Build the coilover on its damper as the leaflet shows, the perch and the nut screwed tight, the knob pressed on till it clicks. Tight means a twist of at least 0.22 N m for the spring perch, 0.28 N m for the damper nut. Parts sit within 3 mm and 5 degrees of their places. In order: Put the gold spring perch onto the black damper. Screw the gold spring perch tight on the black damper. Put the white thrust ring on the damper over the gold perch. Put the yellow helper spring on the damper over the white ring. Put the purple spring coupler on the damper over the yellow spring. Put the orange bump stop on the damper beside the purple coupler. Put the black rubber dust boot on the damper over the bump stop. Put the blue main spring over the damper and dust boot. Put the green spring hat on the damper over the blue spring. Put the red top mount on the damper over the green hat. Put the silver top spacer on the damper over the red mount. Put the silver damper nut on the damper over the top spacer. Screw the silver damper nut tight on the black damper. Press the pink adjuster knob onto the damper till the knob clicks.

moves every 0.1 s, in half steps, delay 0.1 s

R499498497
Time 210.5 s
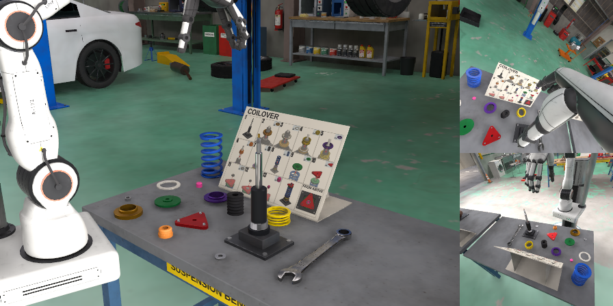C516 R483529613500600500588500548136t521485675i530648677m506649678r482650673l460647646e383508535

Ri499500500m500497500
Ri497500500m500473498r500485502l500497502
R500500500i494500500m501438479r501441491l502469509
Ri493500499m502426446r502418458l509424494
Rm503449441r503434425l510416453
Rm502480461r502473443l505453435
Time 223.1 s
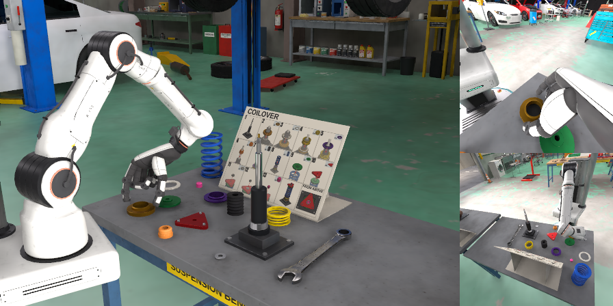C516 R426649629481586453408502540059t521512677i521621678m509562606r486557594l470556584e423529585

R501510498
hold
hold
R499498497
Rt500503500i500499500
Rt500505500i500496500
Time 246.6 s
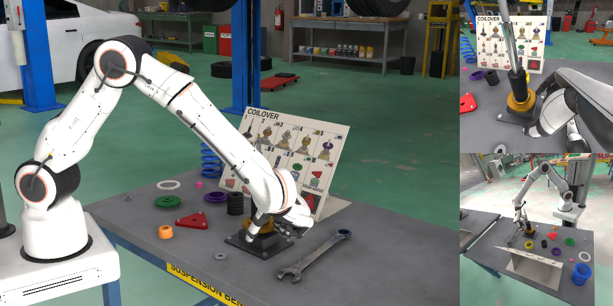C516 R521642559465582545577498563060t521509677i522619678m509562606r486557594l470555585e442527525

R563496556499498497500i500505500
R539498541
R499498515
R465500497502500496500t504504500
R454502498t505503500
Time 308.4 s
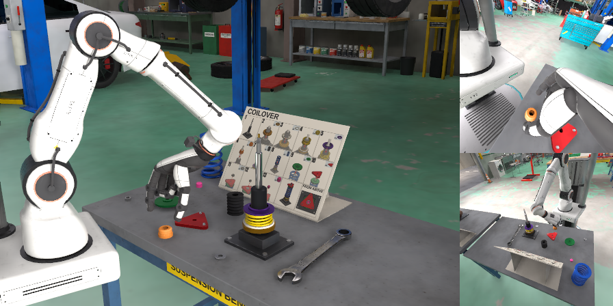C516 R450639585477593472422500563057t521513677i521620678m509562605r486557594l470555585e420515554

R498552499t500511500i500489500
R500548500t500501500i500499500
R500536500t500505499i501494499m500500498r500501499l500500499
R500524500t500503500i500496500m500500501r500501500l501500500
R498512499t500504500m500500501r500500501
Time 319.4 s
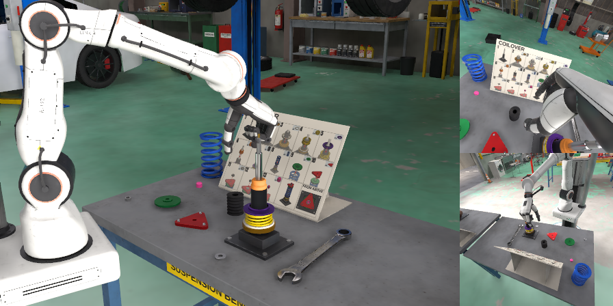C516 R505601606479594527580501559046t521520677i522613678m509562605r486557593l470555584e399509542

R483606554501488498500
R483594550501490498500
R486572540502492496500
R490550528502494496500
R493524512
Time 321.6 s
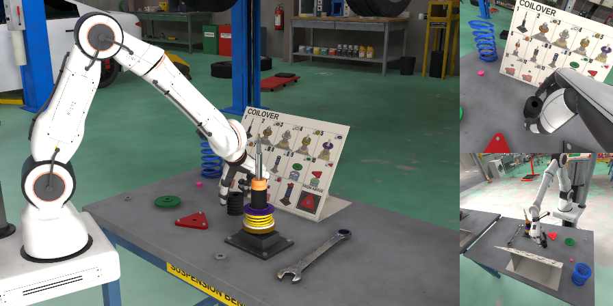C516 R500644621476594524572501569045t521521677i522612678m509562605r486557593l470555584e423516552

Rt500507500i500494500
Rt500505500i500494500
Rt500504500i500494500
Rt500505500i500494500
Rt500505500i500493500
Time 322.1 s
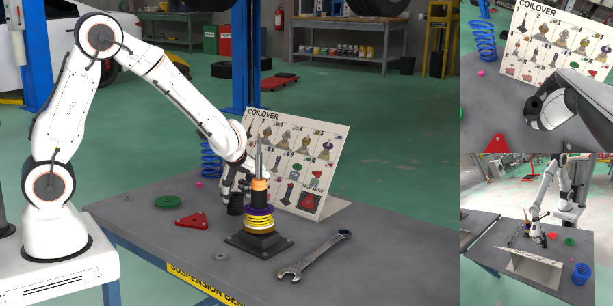C516 R500644621476594524572501569030t521531677i522603679m509562605r486557593l470555584e423516552

Rt500503499i500496499
Rt501507498i501492498m500500498r500501498l501500498
Rt501512497i501488497m500500495r500500496l501501496
Rt501514497i501487497r500500496
Rm500500495r500500496l501501496
Rm500500496r500500496l501501497
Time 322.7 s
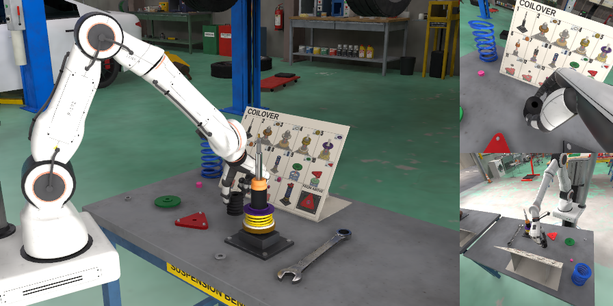C516 R500644621476594524572501569028t522533676i522601678m509562600r486557589l470556581e423516552

Rm500500496r500501496l500501497
Rm500500496r500501496l500501497
R498490499m500500496r500501496l500501497
R498478499m500500496r499501496l500501497
R499456497m500501496l500501497
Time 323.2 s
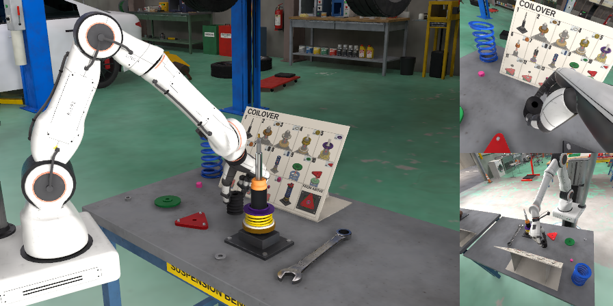C516 R500643621476594524572501569028t522533676i521601678m509562593r486558583l470558575e423516552

R500432496500502500500r499502498
R502406488500506500500m500502498r500502498
R505388478500508500500
R506378471500510500500
R506374471499510502500
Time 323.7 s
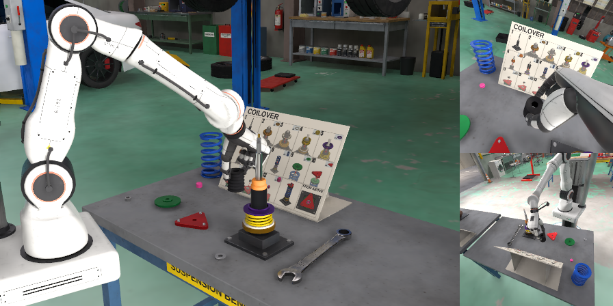C516 R501621618478594526576500565029t522533676i521601678m509564589r486560580l469559573e410511547

R508374472499510502500
R509378471499510502500
R506376467499510502500
R505376464499512502500
R509380457499512502500
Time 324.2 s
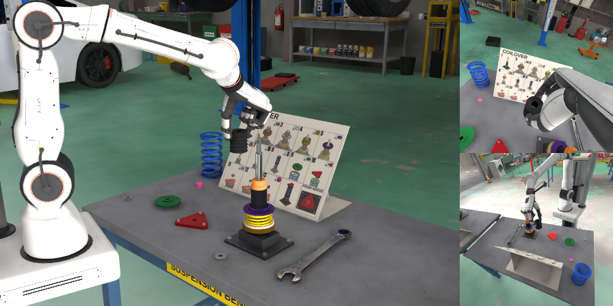C516 R503588610481594528582499557029t522533676i521601678m509564589r486560580l469559573e394508541

R514382448499510502500
R518404431499510502500
R524426407499512502500
R528458391499512502500
R533484382499512502500t500512498r499501499
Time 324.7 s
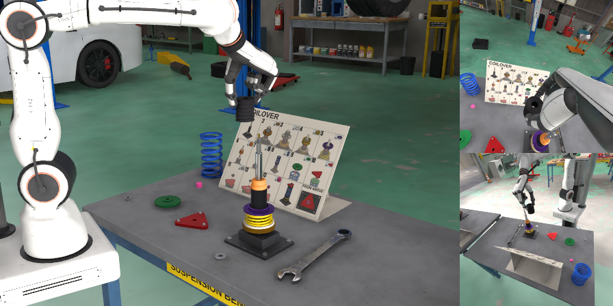C516 R508562592484594531588500547029t522533676i521601678m509564589r486560580l469559573e388508539

R533500391499510502500
R529508411499508502500
R518508444
R509506475
hold
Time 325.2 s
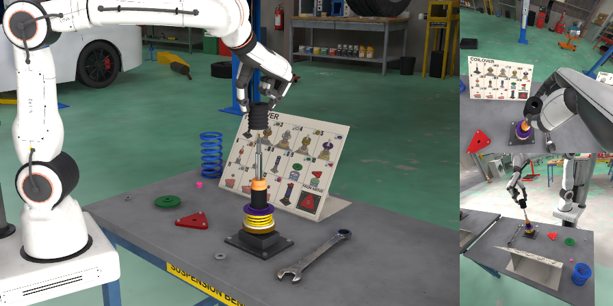C516 R515562570486594532592500540029t521533677i521601678m509564589r485561579l469559572e392508539

hold
hold
R500510500
R500522500
R498528499
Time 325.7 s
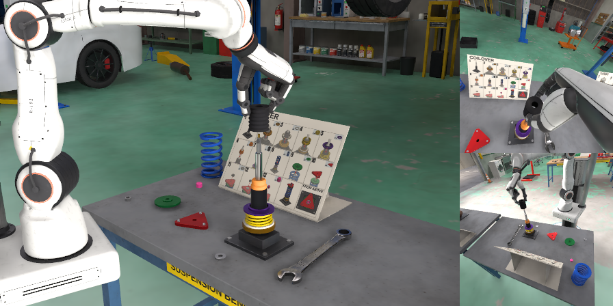C516 R515564570486594531591500540029t521533677i521601678m509564589r485561579l469559572e393508539

R498532499
R498540499
R498548499
R498554499
R498554499
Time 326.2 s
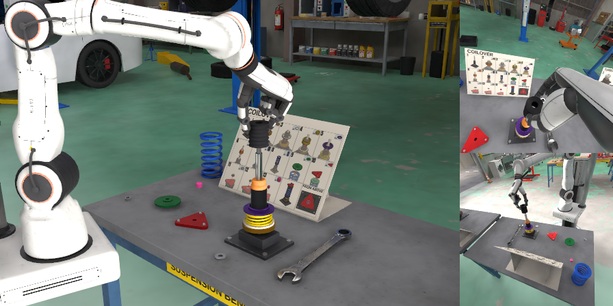C516 R515575570486594531591500541029t521533677i521601678m509564589r485561579l469559572e393508539

R498554499
R498554499
R499554502
R499554502t499513498
R500554500
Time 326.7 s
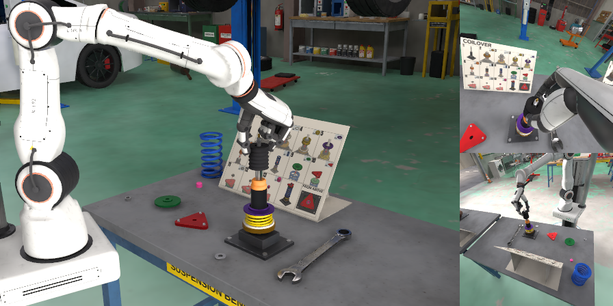C516 R515591570485594531591501541029t521533677i521601678m509564589r485561579l469559572e395508539

R501550498
R498546499
R498542499
R498540499
R498538499
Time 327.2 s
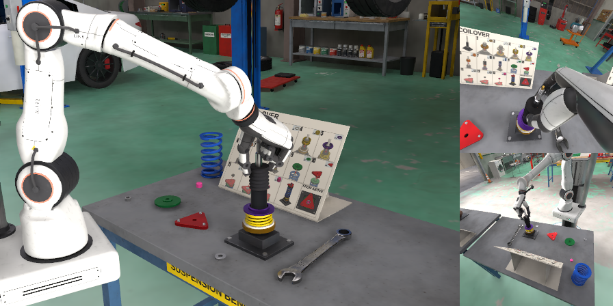C516 R515604570485594531591501541029t520533677i521601678m509564589r485561579l469559572e399509539

R498534499
R500528500
R500514500
R498504499
hold
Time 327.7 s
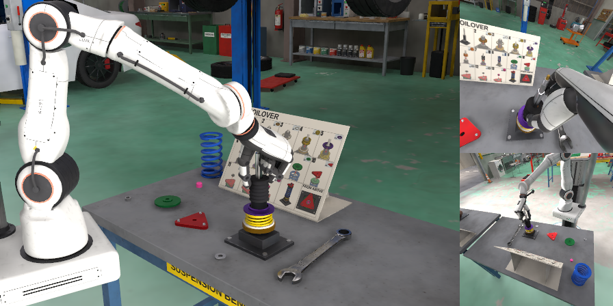C516 R515611570485594531591501540029t520533677i521601678m509564589r485561579l469559572e402509538

hold
Rt501513497i502489498
Rt501507499i502496501m500498505r500501500
Rt501493502i501512503m499496531r500500502
Rt501473503i505528503m498520570r501497504l501498503
Rt499458499i508538499m499566576r500499507l501498504
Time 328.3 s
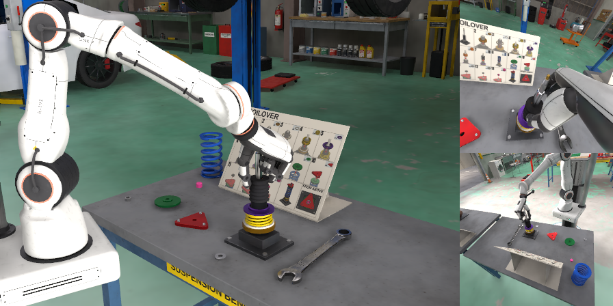C516 R515611570486594531592500540029t520532677i523604680m509560601r486561580l469559573e402509538

Rt501466497i507524498m499585548r500498511l501498506
Rt501481497i506516497m502569522
R497516505t501491498i504509498m502533503r500500503l500499503
Rm502509499r500500502l500499502
Rm500502499r500499502l500500502
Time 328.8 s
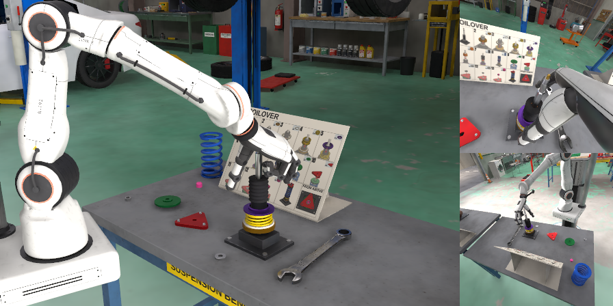C516 R515611570486594531592500540136t521487676i533646678m509647679r486558592l470556580e402509538

Rl500500503
Rt500499500
Rl500500502
Rl501500502
R498490499t500504501i500492501m500495500
R499468497t500510501i500486501m500489500
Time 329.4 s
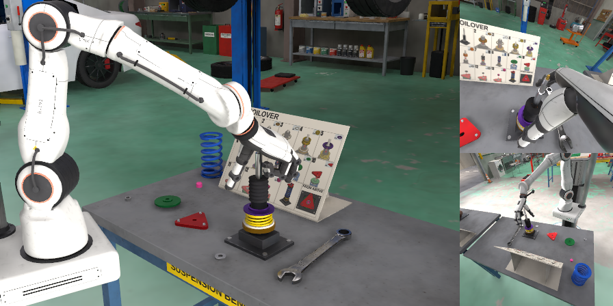C516 R515611570486594531592500540136t521484675i534648677m509649678r486557594l469556584e402509538

R501442494t500514501i500486500m500487500
R503418490t500512501i500495500m500487500
R505400491i500496500m500494500
R503388495m500496500
R496384503t500502498i500497500
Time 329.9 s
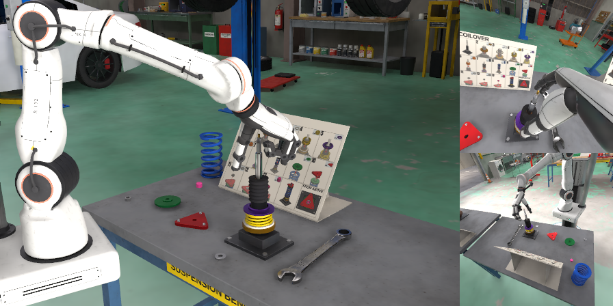C516 R516595568486594531592500540110t521501679i534633678m509632678r486557594l470556585e397508539

R484396518497502501500t500499500i500497500m500496500r500500499l500500499
R467422541496504500500t500499500i500499500m500499500r500501500l500499500
R441474569496506498500t500501500
R426514590495508497500t500508500i500498500m500498500r500500498l500500499
R421530598492508498500t500512500i500495500m500495500r500500496l501501496
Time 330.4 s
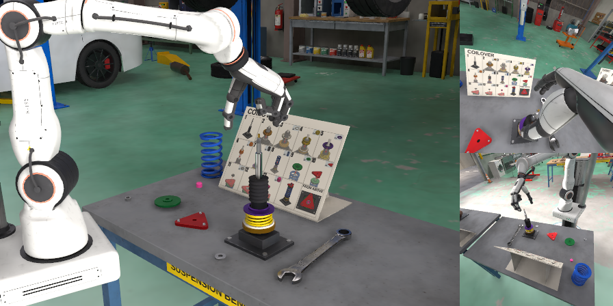C516 R509573576488595530593500537107t521501677i534629678m509629678r486557594l470555585e384508539

R423528599492508498500t500499499i500501500m500501500r500500501l501500500
R426526597495510497500
R427524595495510497500t500494500
R427524600494508499500
R434522599494508499500
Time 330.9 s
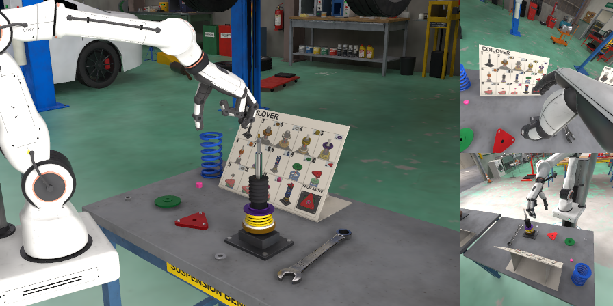C516 R489581602493597523596500528105t521503676i534629678m509629678r486557594l470555584e369511531

R441526603496508500500
R450530607496510500500
R459532616494510499500
R468530621494510499500
R480530623496510500500
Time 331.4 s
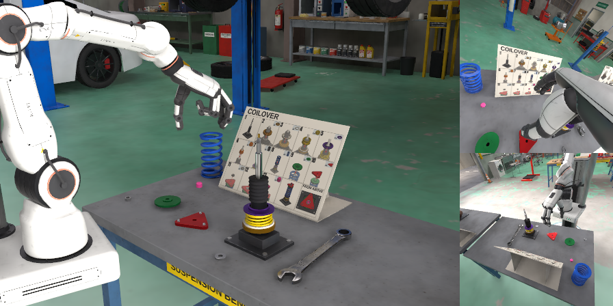C516 R474588631497599516598500519105t521503677i534629678m509630678r486557594l470555584e381509529

R493528621495508502500
R505528623495508502500
R513528622494508499500
R515530621494508499500
R518530616496508498500
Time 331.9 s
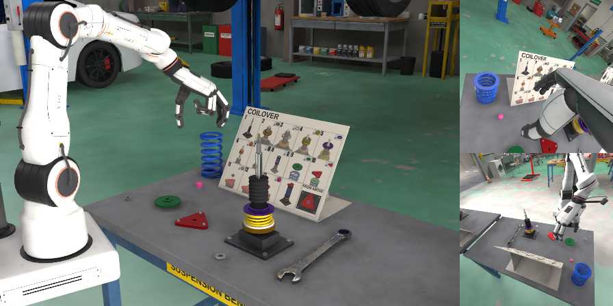C516 R473596664498600509600501510105t521503677i534629678m509630678r486557594l470555584e398511559

R519528610496508498500
R518524602496508498500
R517522597496506498500
R512520588498506499500
R511516578498506499500
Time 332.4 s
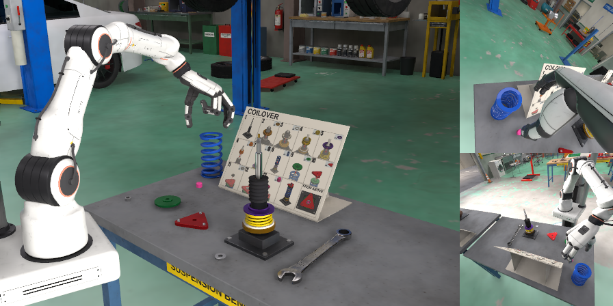C516 R477604694499600502600500502105t521503677i534629678m509630678r486557594l470555584e408527591

R508512563498504499500
R504506540500502500500
R502498517
hold
hold
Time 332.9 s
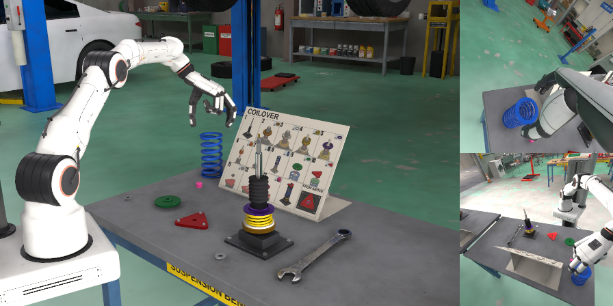C516 R479608709499600499600501498105t521503677i534629678m509630678r486557594l470555584e412544607

hold
hold
hold
R500496496
hold
R500496496
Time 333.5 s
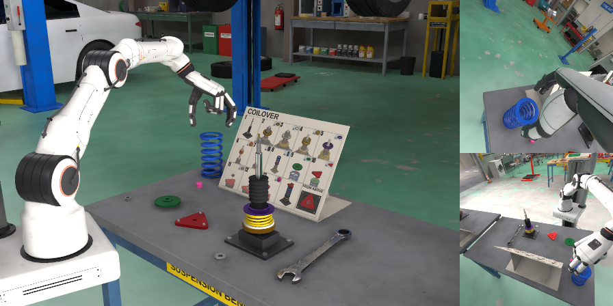C516 R479607709499600500600501498105t521503677i534629678m509630678r486557594l470555584e412543606

hold
hold
R497520496
R497542496
R498552499
R499546497
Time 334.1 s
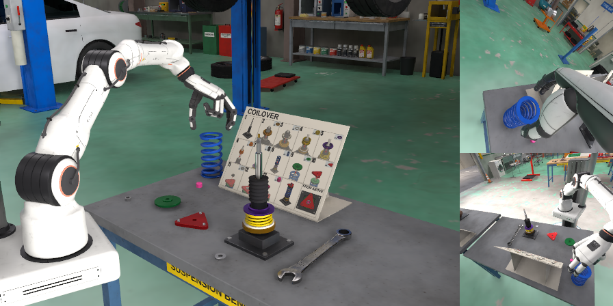C516 R479612708499600500600501498105t521503677i534629678m509630678r486557594l470555584e412543606

R497536496
R497524496
R498510499
hold
R499496497
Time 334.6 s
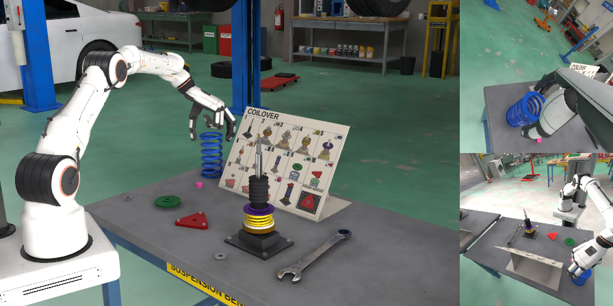C516 R479621708499600500600501498105t521503677i534629678m509630678r486557594l470555584e412544607

hold
Rt500502500i500497500m500497500
Rt500504500i500494500m500495500
Rt500504500m500495500
Rt500504500i500494500m500495500
Rt500504500i500494500m500495500
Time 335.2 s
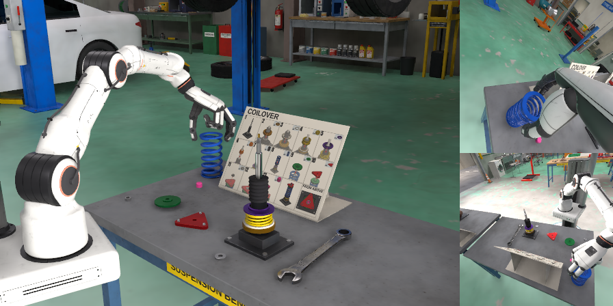C516 R479621708499600500600501498096t521507677i534623678m509625678r486557594l470555584e412544607

Rt500504500i500495500m500495500
Rt500504500i500495500m500495500
Rt500504500i500495500m500495500
Rt500504500i500495500m500495500
Rt500504500i500495500m501495500
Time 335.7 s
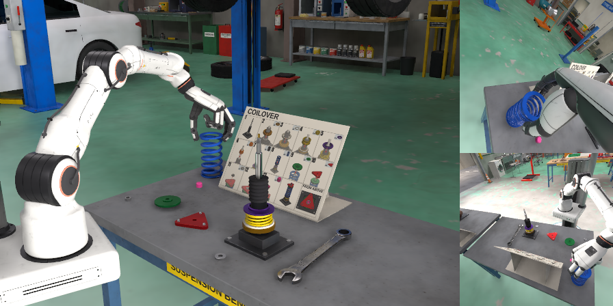C516 R479621708499600500600501498081t521513677i534615678m508616678r486557594l470555584e412544607

Rt500504500i500500501m501495500
Rt500504500i500501500m500495500
Rt500500499i500499500m499500500
Rt501514499i499492499m500494499r500500498l500501499
Rt502530496i499484498m500487497r500500496l500500497
Rt503541492i498479497m500481495r500500496l501500496
Rr500500496l501501496
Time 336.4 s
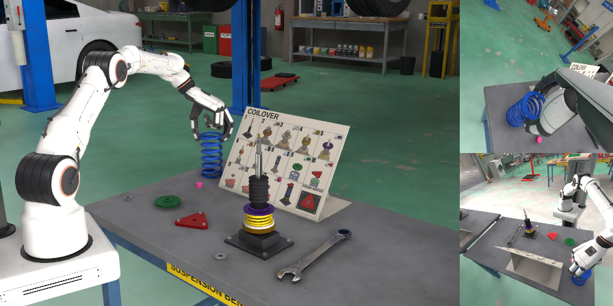C516 R479621708499600500600501498071t522519676i534612678m509610678r486557592l470556583e412544607

Rt503542491i498477496m499478494r500500496l501501496
Rr500500496l501501497
Rr500501496l500501497
Rr499501496l500501497
R499494497
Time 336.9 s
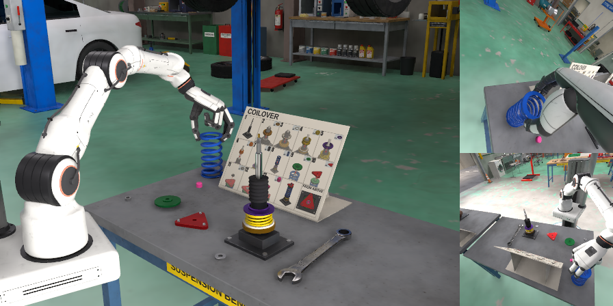C516 R479621708499600500600501498070t521520677i533611678m509610678r486557585l470557577e412544607

R499482497r499501496l500501497
R498466495
R496438486
R493416471501498498500r500502499l500501499
R487404448501494498500
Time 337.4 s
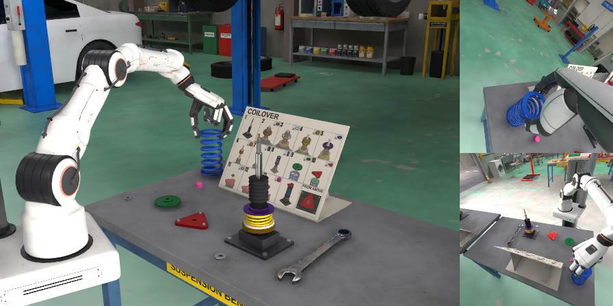C516 R479616708499600500600501498070t521519677i533611678m509610678r486558580l469558573e412542605

R483408430500494500500
R483412421499494502500
R484418419499492502500
R482416418500492500500
R481414420498492499500
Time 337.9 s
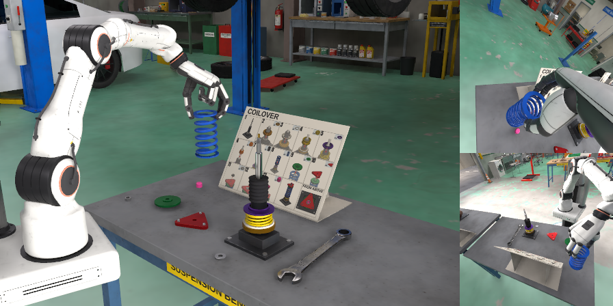C516 R475594690500600501600500504070t521519677i533611678m509610678r486560580l469559572e406523586

R480416422497494501500
R482416423497494501500
R484416424497492501500
R484414424497492501500
R487416418499492502500
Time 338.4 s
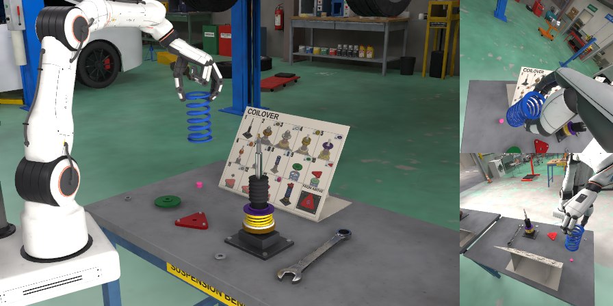C516 R470574670500600501599499511070t521519677i533611678m508610678r486560580l469559572e399512564

R494418413499492502500
R505424410497492501500
R514430408497492501500
R523436408499492502500
R536438406500492500500
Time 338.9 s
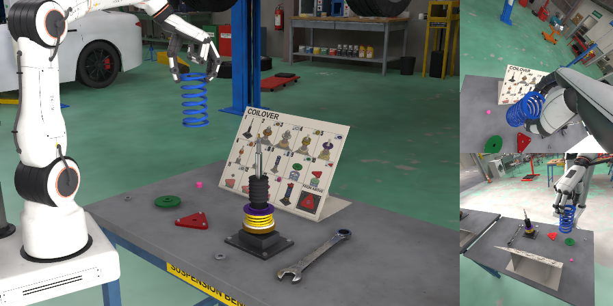C516 R469555647500600500598500519070t521519677i533611678m508610678r486560580l469559572e391508545

R550446409498494499500
R563454411498494499500
R568462414498492499500
R569470416498492499500
R570472419499494497500
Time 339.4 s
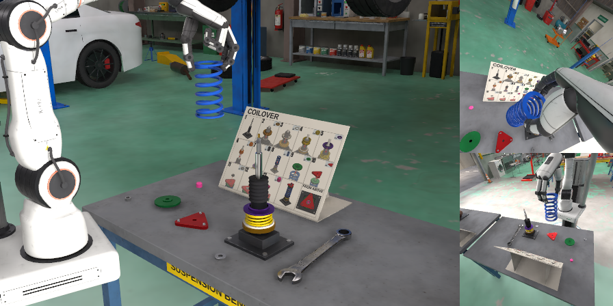C516 R483543623499600500596501526070t521519677i533611678m508610678r486560580l469559572e386508536

R571472417499494497500
R565476415499494497500
R563480411499494497500
R557488405501494498500
R550492402501494498500
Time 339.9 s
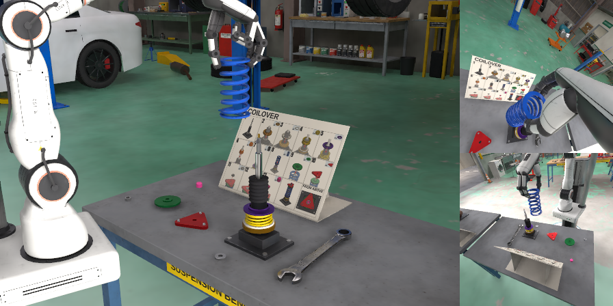C516 R502538601499600500594501533070t521519677i533611678m508610678r486560580l469559572e387508538

R542496398498494499500
R537498400498494499500
R525500414498496499500
R515500433498496499500
R506498463
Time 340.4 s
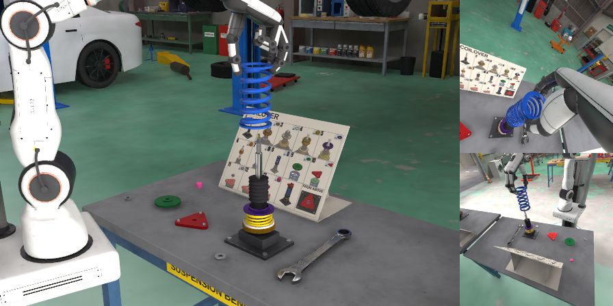C516 R514539575499600501592501539070t521519677i534611678m508610678r486560580l469559572e389508539

hold
hold
R497492501
R498496499
R497516501498500499500
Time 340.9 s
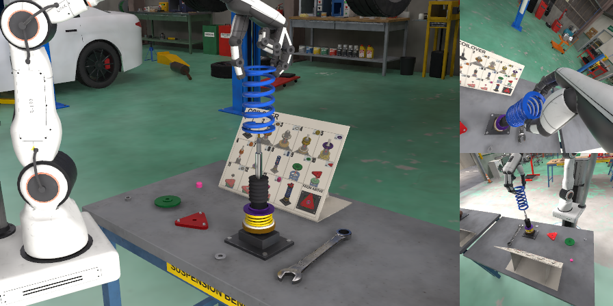C516 R515540570499600500592501540070t521519677i534611678m508610678r486560580l469559572e389508540

R497540501
R498566499
R499584497
R498594499
R497590501
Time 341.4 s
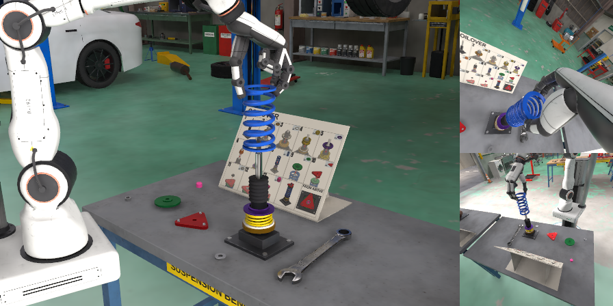C516 R515555570499600499592501540070t521519677i534611678m508610678r486560580l469559572e386508539

R497568501
R497542501
R498512499498500499500
hold
hold
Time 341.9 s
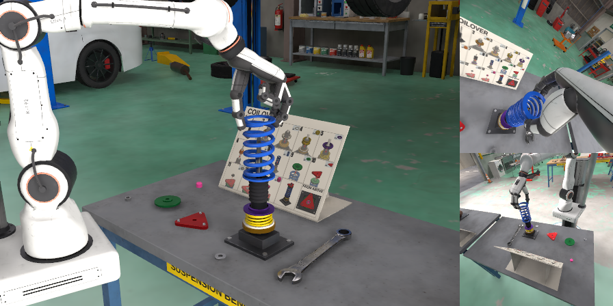C516 R515572570499600498592501540070t521519677i534611678m508610678r486560580l469559572e384508539

R498492499
hold
hold
R497494501
hold
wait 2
